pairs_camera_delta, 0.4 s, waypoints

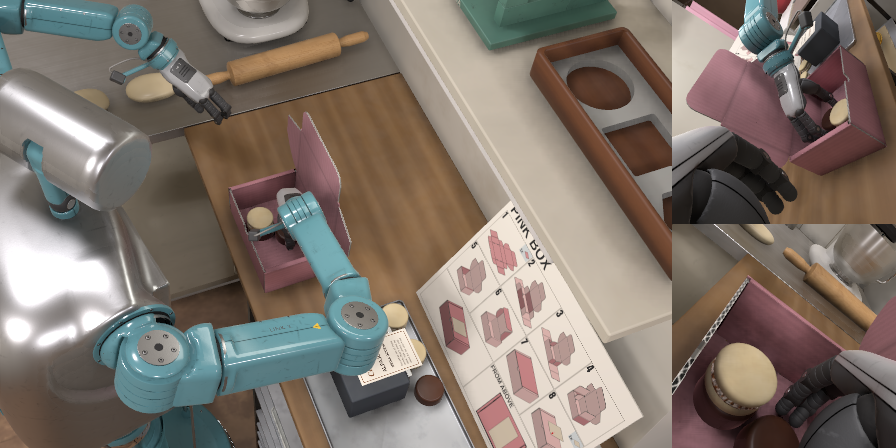R -95 8 1697, -5 56 83, -11 -83 55, 60, tips 15 9 125, 21 84 125, 4 84 125. L -251 -220 1686, 23 44 87, -81 -41 42, 36, tips 15 -21 124, 21 -72 125, 4 -72 125. Base. Camera 2353, 6 -55 -83

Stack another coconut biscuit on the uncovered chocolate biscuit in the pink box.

R: position x=+3 y=-29 z=-51 rotation rx=+0.1 ry=-0.4 rz=-0.6 thumb thumb_x=+0 thumb_y=-1 thumb_z=+0 index index_x=+0 index_y=+2 index_z=+0 middle middle_x=+0 middle_y=+2 middle_z=+0 | L: position x=+0 y=+0 z=+0 grip=+1 thumb thumb_x=+0 thumb_y=+0 thumb_z=+0 index index_x=+0 index_y=-1 index_z=+0 middle middle_x=+0 middle_y=+0 middle_z=+0 | base forward=+0 left=+0 turn_left=+0.0
